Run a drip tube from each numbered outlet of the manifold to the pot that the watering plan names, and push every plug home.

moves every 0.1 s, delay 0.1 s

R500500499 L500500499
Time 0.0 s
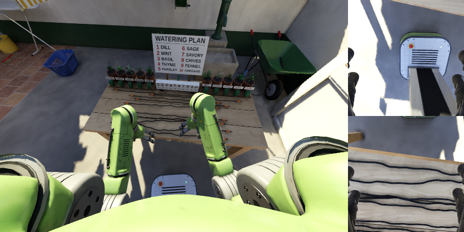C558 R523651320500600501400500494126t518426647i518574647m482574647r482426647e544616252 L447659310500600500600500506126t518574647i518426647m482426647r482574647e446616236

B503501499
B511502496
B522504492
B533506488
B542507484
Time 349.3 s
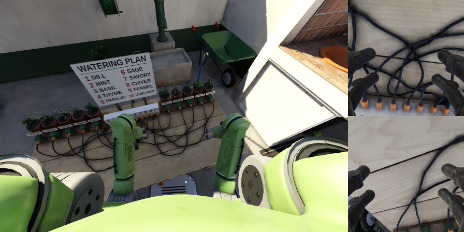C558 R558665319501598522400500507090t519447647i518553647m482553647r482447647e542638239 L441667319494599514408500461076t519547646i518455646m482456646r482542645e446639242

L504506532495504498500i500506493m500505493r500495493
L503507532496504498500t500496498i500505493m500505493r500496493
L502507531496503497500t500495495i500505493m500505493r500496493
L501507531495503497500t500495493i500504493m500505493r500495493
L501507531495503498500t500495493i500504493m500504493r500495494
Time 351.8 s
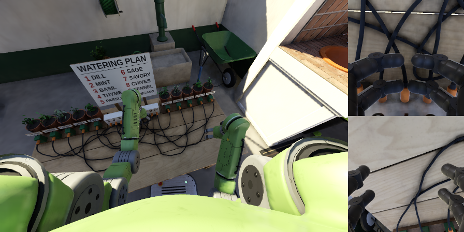C558 R558665319501598522400500507090t519447647i518553647m482553647r482447647e542638238 L442676348501600497404500471006t519512631i518490631m482490631r482510631e445634275

Lt500499500i500501500m500501500r500499500
Lt500495500i500505500m500505500r500495500
Lt500495500
Lt500495500i500504500r500496500
L500501500t500498499i500504498m500504498r500496498
L500504500t500493495i500511492m500512492r500488492
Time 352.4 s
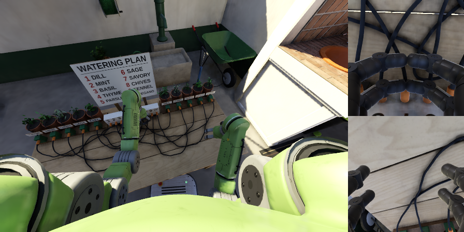C558 R558665319501598522400500507090t519447647i518553647m482553647r482447647e542638238 L442676348501600497404500471000t519507631i518494631m482494631r482507631e445634275

L499506500t500488491i500518487m500519487r500481487
L499506500t500487490i500520485m500520485r500480485
L499503501t500488491i500519486
L500501500t500488492i500519487
Lm500519486r500481486
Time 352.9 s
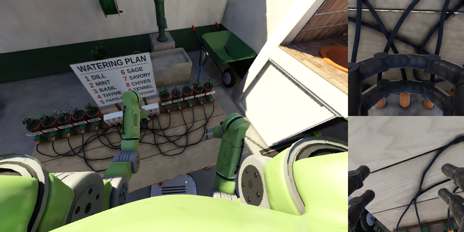C558 R558665319501598522400500507090t519447647i518553647m482553647r482447647e542638238 L442678348501600497404500471000t519506629i518496629m482495630r482505630e444635276

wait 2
L499499500
L499499501
L499499502
L498499503
L498499504
L498499505
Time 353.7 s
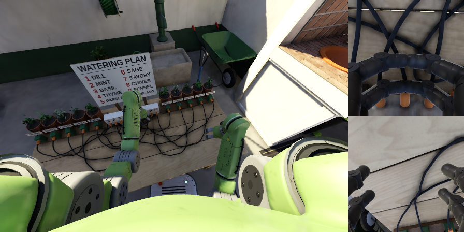C558 R558665319501598522400500507090t519447647i518553647m482553647r482447647e542638239 L441678349501600497404500471000t519506630i518496630m482495630r482505630e444635277

L498499506
L499500500
hold
hold
hold
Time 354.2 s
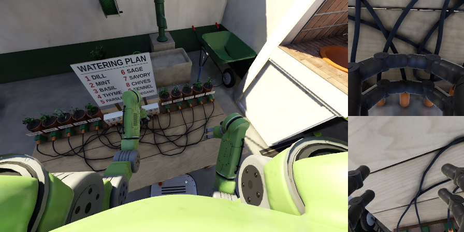C558 R558665319501598522400500507090t519447647i518553647m482553647r482447647e542638239 L441678349501600497404500471000t519506630i518496630m482495630r482505630e444635277

hold
hold
L500496497
L501493495
L501495495
